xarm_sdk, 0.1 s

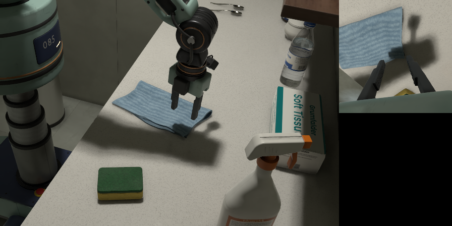R 652 -200 60, -3 1 -100, 95 -30 -3, 48. Camera 783 -893 670, -18 73 -66, 95 29 7
arm.set_servo_cartesian([652.0, -199.9, 60.1, -178.3, 0.0, 72.8])
arm.set_gripper_position(507)

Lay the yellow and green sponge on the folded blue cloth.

arm.set_servo_cartesian([651.6, -203.4, 63.6, -178.7, 0.2, 72.8])
